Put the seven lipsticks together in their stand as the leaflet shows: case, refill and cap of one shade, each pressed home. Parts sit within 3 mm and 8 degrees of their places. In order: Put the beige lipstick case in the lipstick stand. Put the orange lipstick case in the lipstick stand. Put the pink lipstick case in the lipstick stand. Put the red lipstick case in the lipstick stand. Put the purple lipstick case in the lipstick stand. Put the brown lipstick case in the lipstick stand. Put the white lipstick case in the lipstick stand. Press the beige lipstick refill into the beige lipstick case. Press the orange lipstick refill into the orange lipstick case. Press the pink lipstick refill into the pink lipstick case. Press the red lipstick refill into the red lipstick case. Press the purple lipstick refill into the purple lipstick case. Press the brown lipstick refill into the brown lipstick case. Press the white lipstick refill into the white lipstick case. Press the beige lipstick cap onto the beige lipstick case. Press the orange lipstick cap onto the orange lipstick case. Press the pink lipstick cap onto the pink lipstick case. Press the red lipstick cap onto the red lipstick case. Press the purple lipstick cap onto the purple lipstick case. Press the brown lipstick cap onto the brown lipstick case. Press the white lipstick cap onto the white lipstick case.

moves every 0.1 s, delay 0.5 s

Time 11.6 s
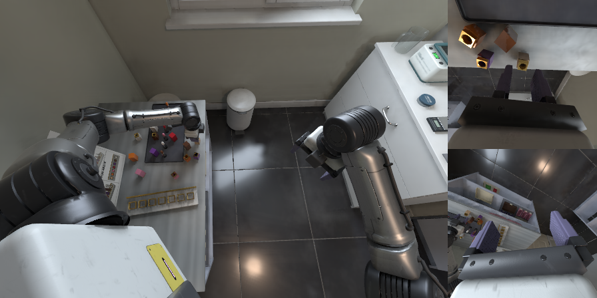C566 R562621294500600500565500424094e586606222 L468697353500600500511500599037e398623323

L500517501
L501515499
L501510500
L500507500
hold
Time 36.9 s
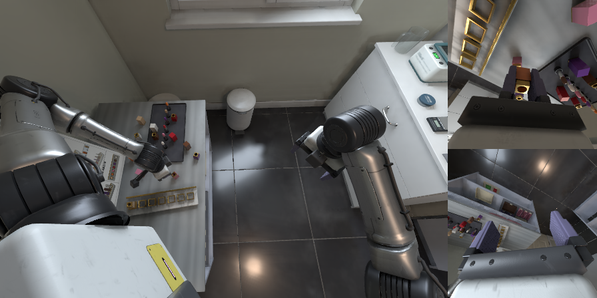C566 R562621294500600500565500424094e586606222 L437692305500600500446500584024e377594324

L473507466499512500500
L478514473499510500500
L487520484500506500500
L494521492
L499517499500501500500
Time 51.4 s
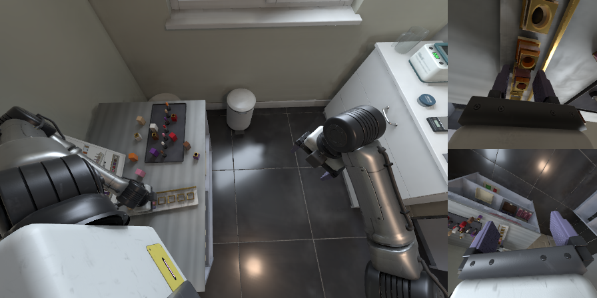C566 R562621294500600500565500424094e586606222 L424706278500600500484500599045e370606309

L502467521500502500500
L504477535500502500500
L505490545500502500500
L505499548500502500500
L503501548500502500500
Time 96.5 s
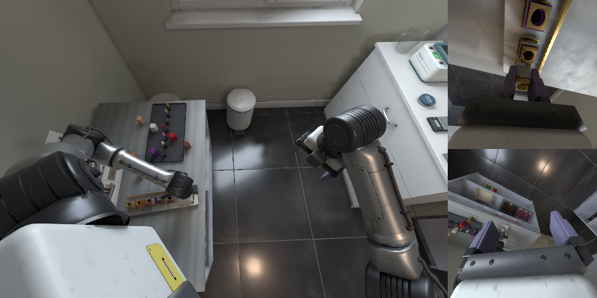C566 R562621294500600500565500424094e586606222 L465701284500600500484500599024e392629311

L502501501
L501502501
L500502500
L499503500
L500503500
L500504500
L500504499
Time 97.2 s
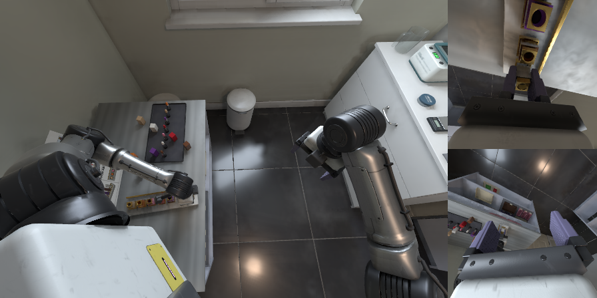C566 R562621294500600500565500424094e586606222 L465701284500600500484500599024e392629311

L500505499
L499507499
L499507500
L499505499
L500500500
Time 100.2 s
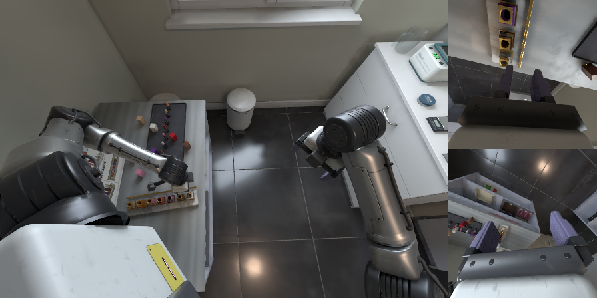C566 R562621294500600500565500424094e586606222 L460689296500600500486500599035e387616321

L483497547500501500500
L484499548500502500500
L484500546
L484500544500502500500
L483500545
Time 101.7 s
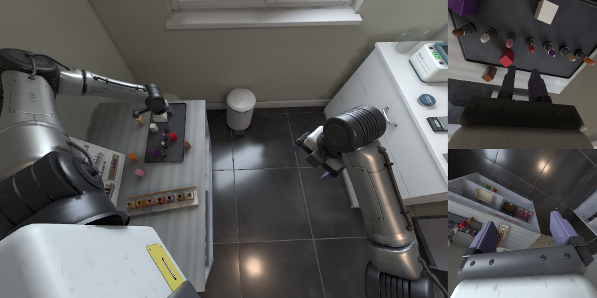C566 R562621294500600500565500424094e586606222 L434687369500600500493500600027e385585335

L498529505
L499527500
L499522500
L500515501
L501511500
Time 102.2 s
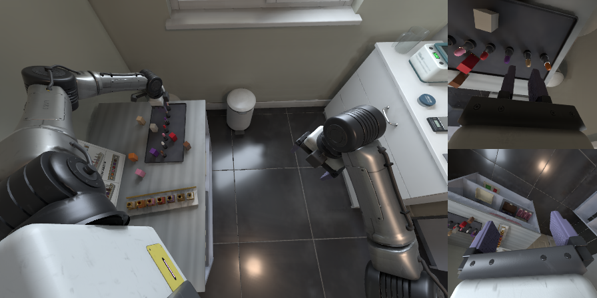C566 R562621294500600500565500424094e586606222 L426692390500600500496500600027e391597334

L501507500
L500504499
L500501500
hold
hold
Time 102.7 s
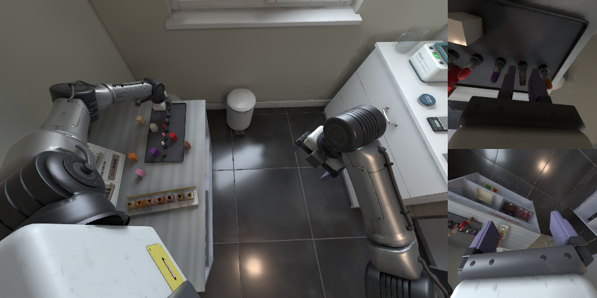C566 R562621294500600500565500424094e586606222 L426704392500600500497500600027e397608333

hold
L501501500
L502502501500500500483
hold
hold
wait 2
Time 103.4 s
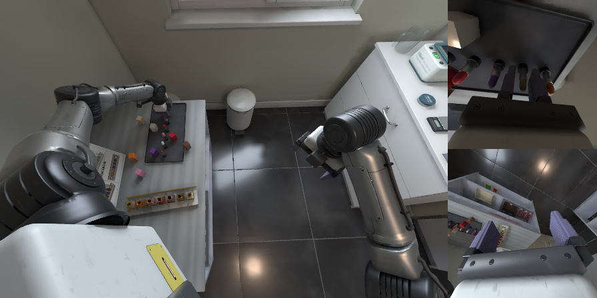C566 R562621294500600500565500424094e586606222 L426706392500600500497500600027e398610333

hold
L500500500500500500496
L500500500500500500496
hold
hold
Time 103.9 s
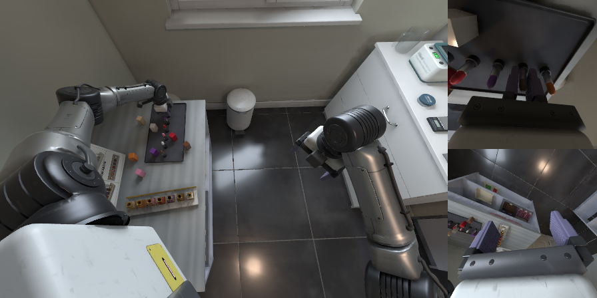C566 R562621294500600500565500424094e586606222 L426706392500600500497500600013e399611333

L500495500
L501489500
L500477501
L499468500
L497462494
L498464485500499500500
L495474471
L492485459499499500500
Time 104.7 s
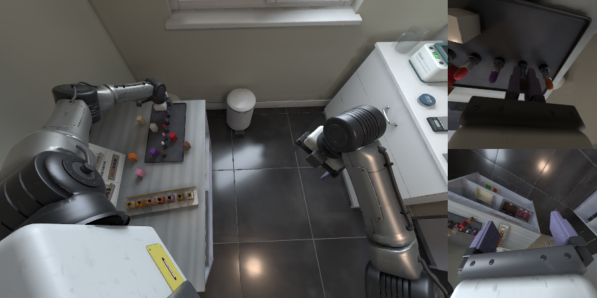C566 R562621294500600500565500424094e586606222 L427703392500600500497500600012e397609333

L489495453499498499500
L489499452499498499500
L490501454
L491500455499499500500
L491500454499498500500
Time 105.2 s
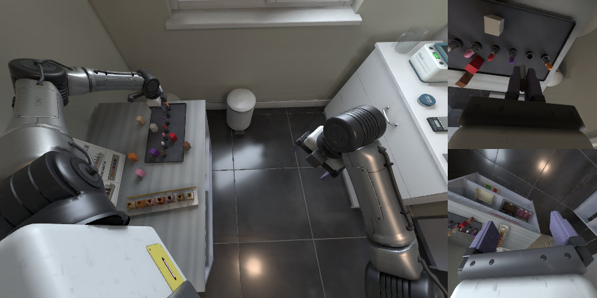C566 R562621294500600500565500424094e586606222 L425687384499600501496499600012e387590334

L491499452
L491500452500499500500
L490501452500498500500
L490501453
L491500453499498500500
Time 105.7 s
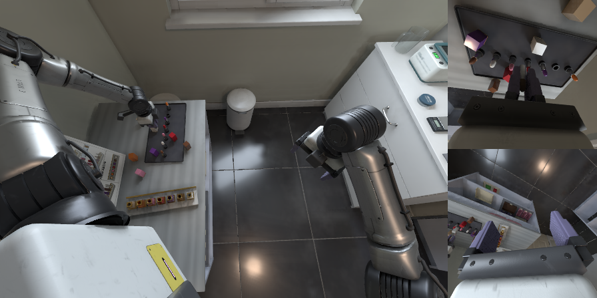C566 R562621294500600500565500424094e586606222 L420686360500600500493500600012e384572336

L491500453
L490500453500499500500
L490500453500498500500
L491500453
L491500453
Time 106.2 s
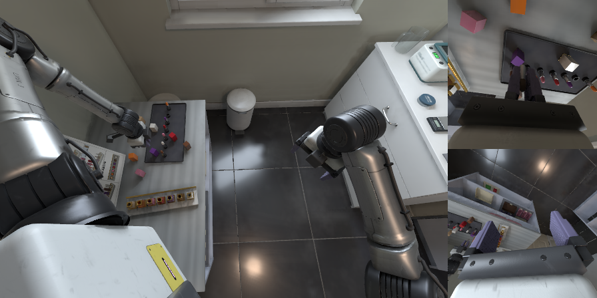C566 R562621294500600500565500424094e586606222 L415686336500600500491500600012e384564336

L491500452500499500500
L491500452500498500500
L492500453
L493500455500499500500
L494499458500499500500
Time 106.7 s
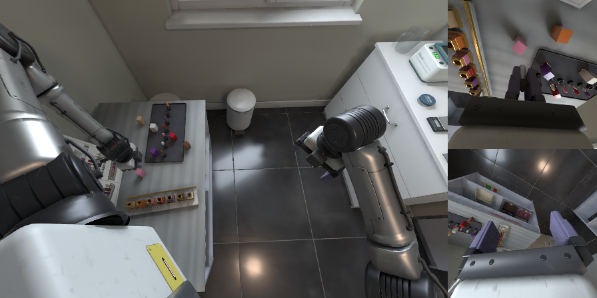C566 R562621294500600500565500424094e586606222 L410686311500600500488500599012e382566335

L494500464499498500500
L494502470
L495505477
L496508483
L497510491
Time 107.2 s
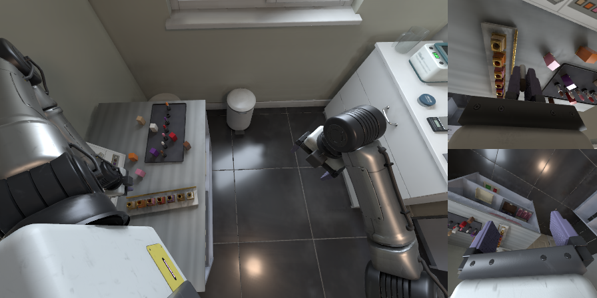C566 R562621294500600500565500424094e586606222 L406686287500600500486500599012e379575332

L498509497
L499506500
L499504501
hold
hold
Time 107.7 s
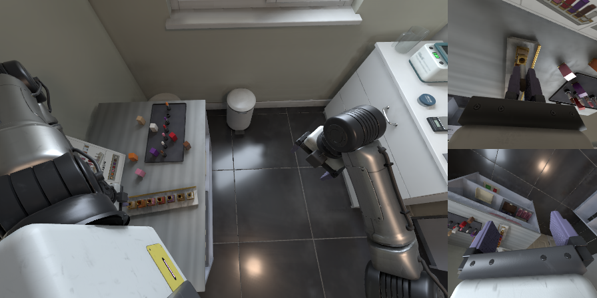C566 R562621294500600500565500424094e586606222 L403688274500600499484501599012e376584327

hold
L501501500
L501502500501500500500
L500502501
L500503501
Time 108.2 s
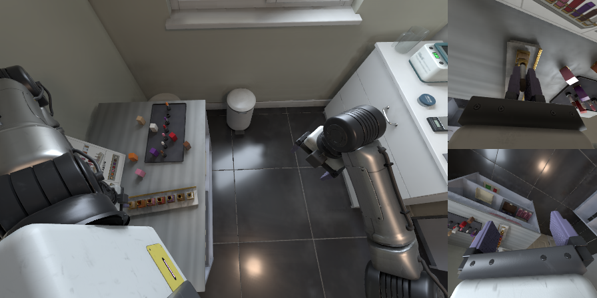C566 R562621294500600500565500424094e586606222 L403691274500600499484501599012e376587326

L500504501
L501504500
L500505499
L500506499
L500506499
L500505499
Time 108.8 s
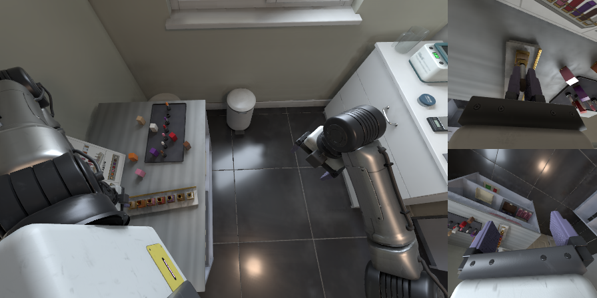C566 R562621294500600500565500424094e586606222 L403692275500600500484500599012e376588326

L500505500
L500506500
L500506500
L500506500
L500505500
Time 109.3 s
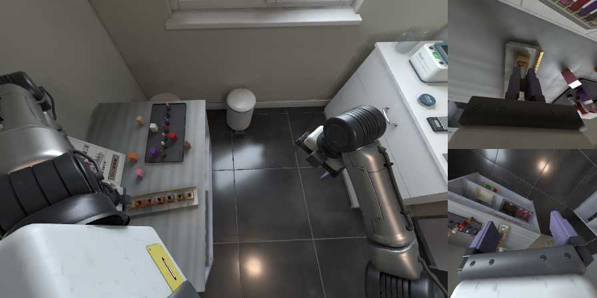C566 R562621294500600500565500424094e586606222 L403695274500600500484500599012e375590324

L500505500
L500504500
L500500500
hold
hold
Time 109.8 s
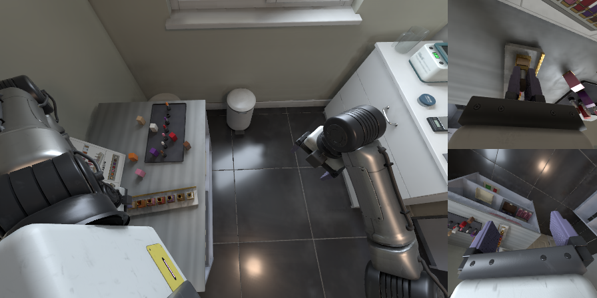C566 R562621294500600500565500424094e586606222 L403698274500600500484500599012e375592324

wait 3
L500499500
L500498500
L500498500
hold
hold
L500501500
L499502500
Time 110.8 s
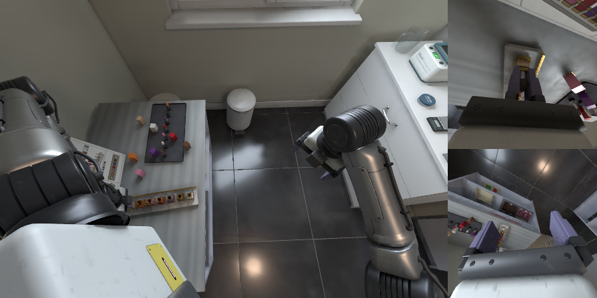C566 R562621294500600500565500424094e586606222 L403698274500600500484500599012e375593323

L499503500
L500503499
hold
hold
hold
L500501500499500500515
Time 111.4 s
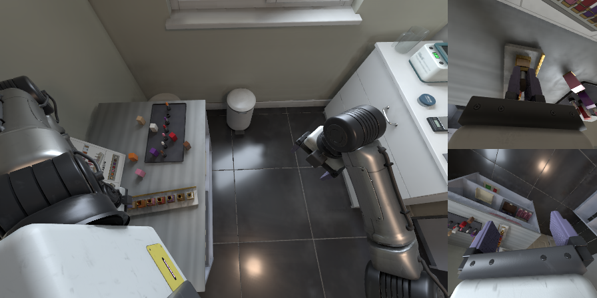C566 R562621294500600500565500424094e586606222 L403698274500600500484500599012e375593323

L500501501499500500514
hold
hold
L500500500
hold
hold
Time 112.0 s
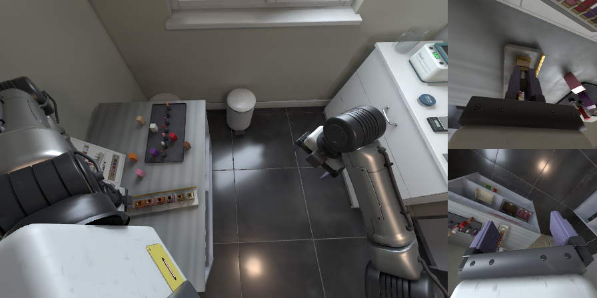C566 R562621294500600500565500424094e586606222 L403698274500600500484500599012e375593323

L500496500
L500491500
L500482500
L500475501
L501471511
L504472524
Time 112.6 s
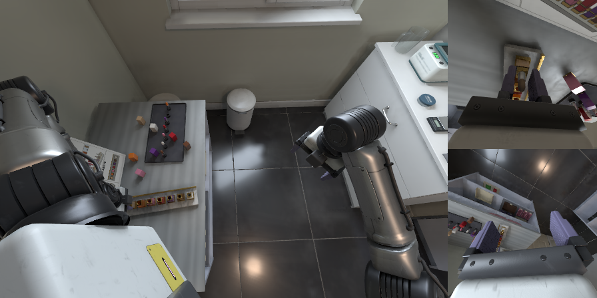C566 R562621294500600500565500424094e586606222 L403698274500600500484500599026e375593323

L508482537500501500500
L510493545
L510499549500502500500
L510500550
L509500550
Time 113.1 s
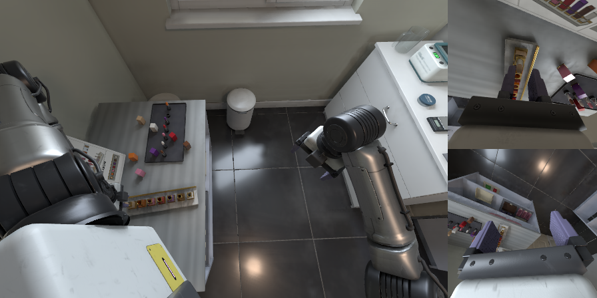C566 R562621294500600500565500424094e586606222 L403687277500600500484500599026e376584327

L508501550501501500500
L508500550501502500500
L508500551
L508499551500501500500
L508500550500501500500
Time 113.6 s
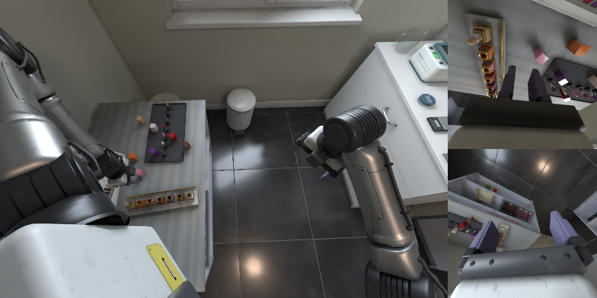C566 R562621294500600500565500424094e586606222 L408684301499600499486500599026e381569334

L509501548500502500500
L509502547
L509502546500501500500
L509501547500501500500
L510499548500502500500
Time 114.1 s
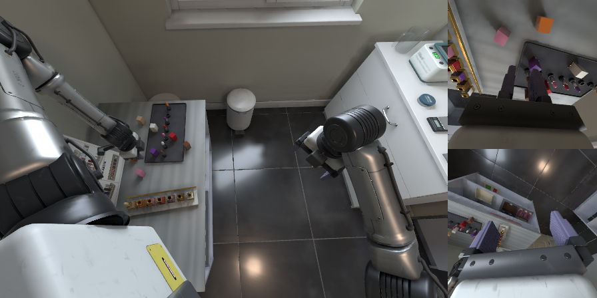C566 R562621294500600500565500424094e586606222 L412684327500600500489500599026e384562336

L510498549
L509498549
L507499548500501500500
L508499547500502500500
L510499546
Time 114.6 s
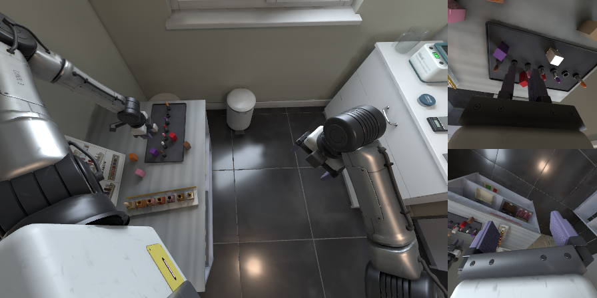C566 R562621294500600500565500424094e586606222 L417685352499600500491500600026e386563337

L510499546501502500500
L507501547
L506505547
L507511544501501500500
L508522534
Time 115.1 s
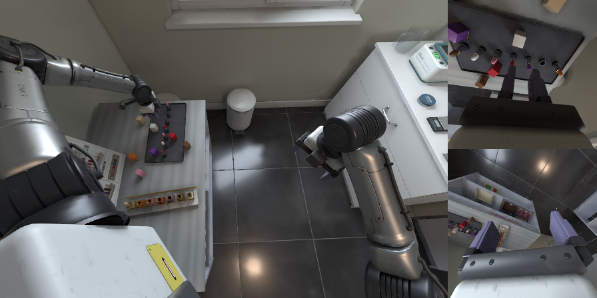C566 R562621294500600500565500424094e586606222 L421684377500600499494501600026e383577335

L506531522501501501500
L503534511
L501532504
L499527501
L499522501
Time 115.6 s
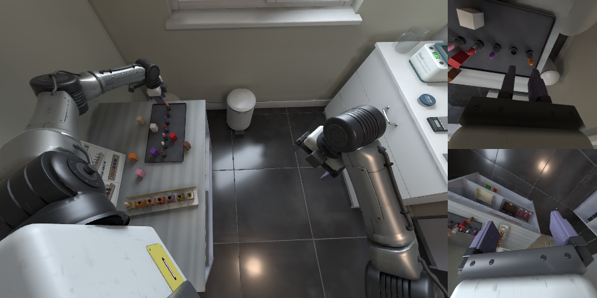C566 R562621294500600500565500424094e586606222 L425686400501600499496501600026e392600334

L500515501
L501511500
L500507500
L499504500
hold
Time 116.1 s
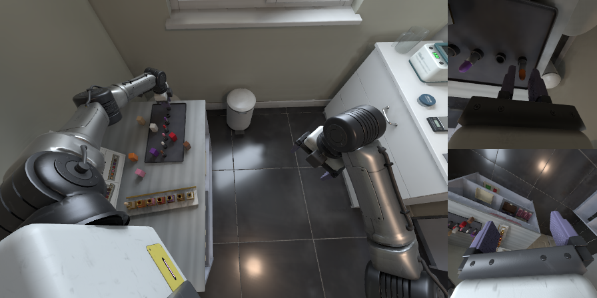C566 R562621294500600500565500424094e586606222 L426702404500600500496500600026e408615335

hold
L500500500500500500483
hold
hold
hold
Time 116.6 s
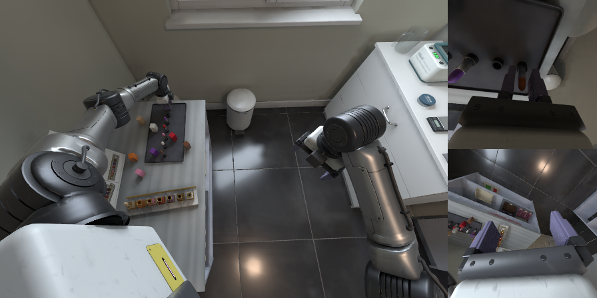C566 R562621294500600500565500424094e586606222 L427706404500600500496500600026e413618335

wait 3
L500500500500500500496
hold
hold
L500496500
L500490500
L499479501
L498469500
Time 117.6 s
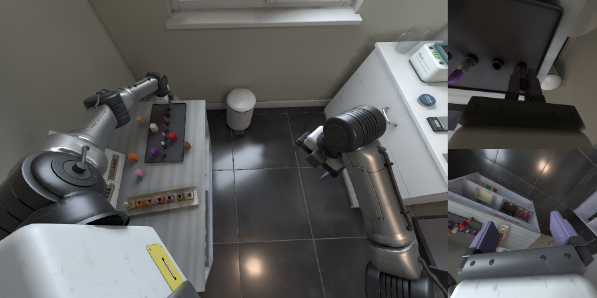C566 R562621294500600500565500424094e586606222 L427706404500600500496500600012e413618335

L496462495
L496461486
L496470472
L496483459499499500500e462456495
L496496452
L496501452499498499500
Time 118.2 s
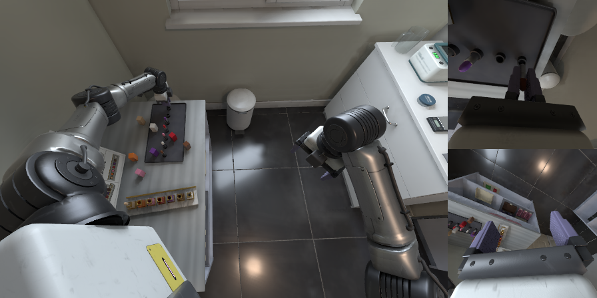C566 R562621294500600500565500424094e586606222 L426698404500600501496499600012e405613335

L496503452
L495503452499498500500
L496502453
L498500453
L497498452500499499500
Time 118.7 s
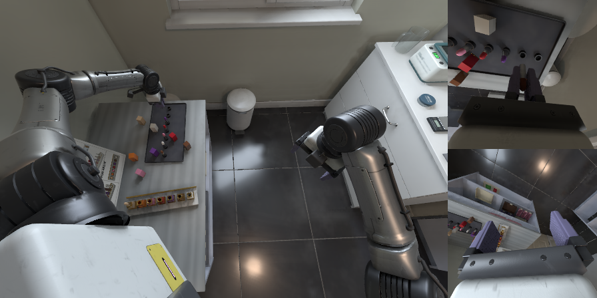C566 R562621294500600500565500424094e586606222 L424686389499600501495499600012e386594333

L495497451500498499500
L495497451499498500500
L495498452
L495499454499499500500
L494500455500498500500
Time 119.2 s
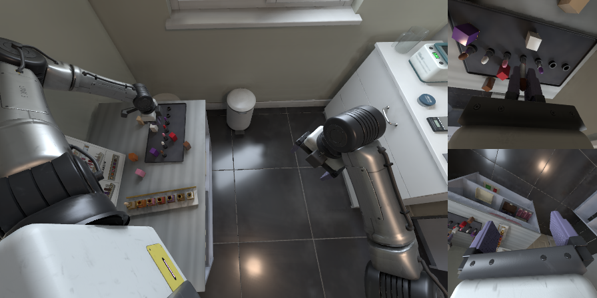C566 R562621294500600500565500424094e586606222 L422687365499600500493500600012e383576335

L493501455500498500500
L493501453
L494500452500499500500
L494499452500498500500
L495500453
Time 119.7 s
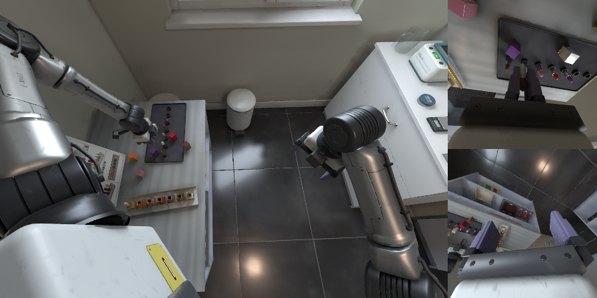C566 R562621294500600500565500424094e586606222 L420686340500600500491500600012e386565337

L495501454499499500500
L495500454499499500500
L495499454500498500500
L496500455
L496502458500499500500
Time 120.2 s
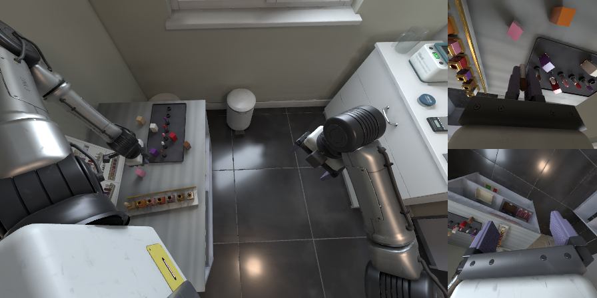C566 R562621294500600500565500424094e586606222 L417686316500600500488500599012e384568336

L498504463
L499505470500499500500
L500507477
L500508484
L499509492
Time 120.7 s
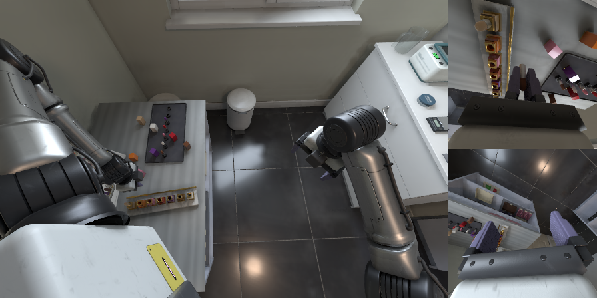C566 R562621294500600500565500424094e586606222 L414686292500600500485500599012e379577331

L499508498
L500506500
hold
L500501500
hold
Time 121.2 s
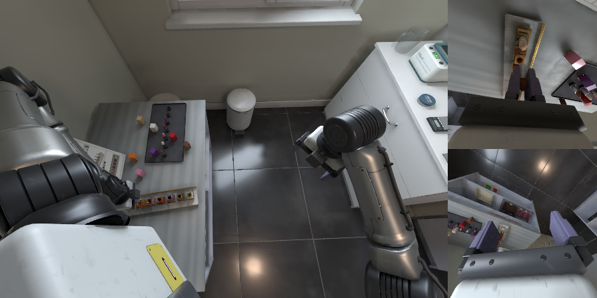C566 R562621294500600500565500424094e586606222 L414689277500600500484500599012e374588324

hold
hold
hold
L501501500
L501502500
L501503500
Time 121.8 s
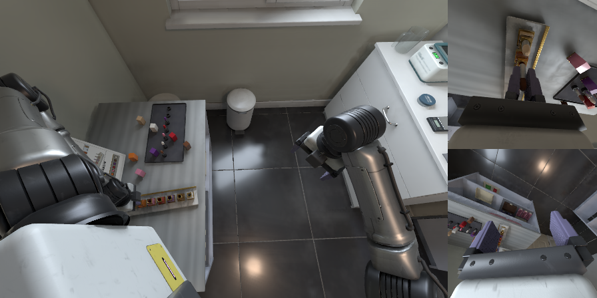C566 R562621294500600500565500424094e586606222 L413691277500600500484500599012e374590322

L500504500
L500504500
L500504500
L500504499
L500505499
L500505499
L500506500
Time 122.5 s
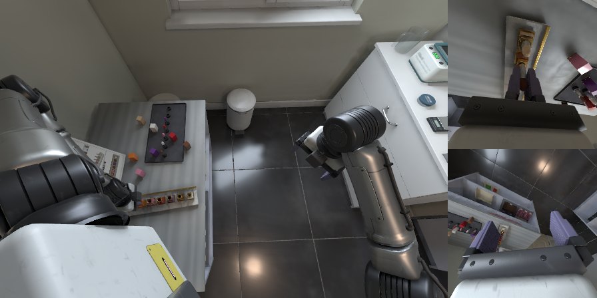C566 R562621294500600500565500424094e586606222 L414693277500600500484500599012e374591322

L500506500
L500506500
L500506499
L500506499
L500505500
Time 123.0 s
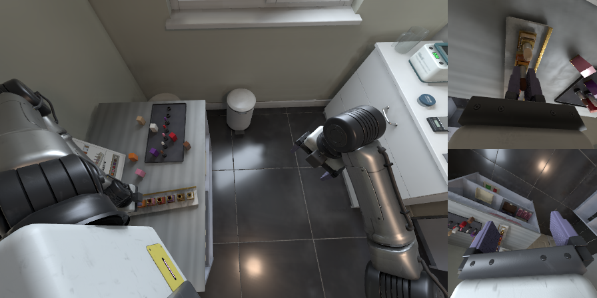C566 R562621294500600500565500424094e586606222 L414695276500600500484500599012e373593321

L500504501
L500504500
L500500500
hold
hold
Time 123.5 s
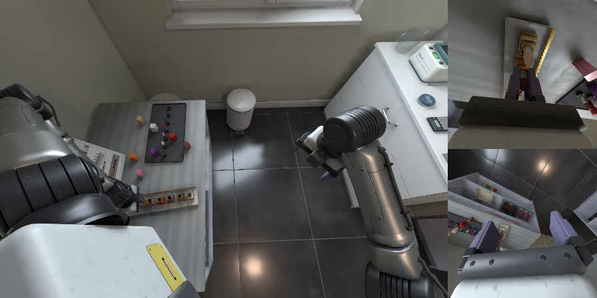C566 R562621294500600500565500424094e586606222 L414698276500600500484500599012e373596319

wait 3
L500499500
L501497499
hold
hold
L500500500
hold
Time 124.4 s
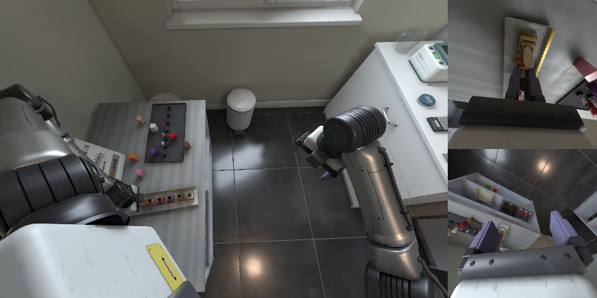C566 R562621294500600500565500424094e586606222 L414699276500600500484500599012e373596319

hold
L500501500
L499502500
L499502500
L499502500
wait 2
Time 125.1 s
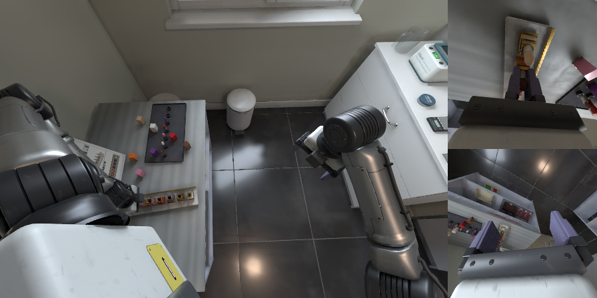C566 R562621294500600500565500424094e586606222 L414698276500600500484500599012e373596319

L500501500500500500515
L500500500500500500514
hold
hold
hold
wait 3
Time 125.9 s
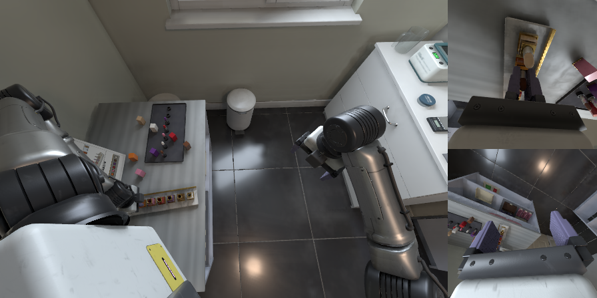C566 R562621294500600500565500424094e586606222 L414699276500600500484500599012e373596319

L500496500
L499490500
L499481500
L499474502
L503471513
L506473527500501500500
L508482540500502500500
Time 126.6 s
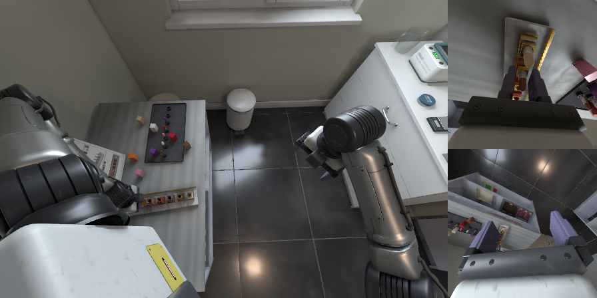C566 R562621294500600500565500424094e586606222 L414698276500600500484500599026e373596319

L508492547500502500500
L507498549500502500500
L506500549500502500500
L507500549500502500500
L509500549500502500500
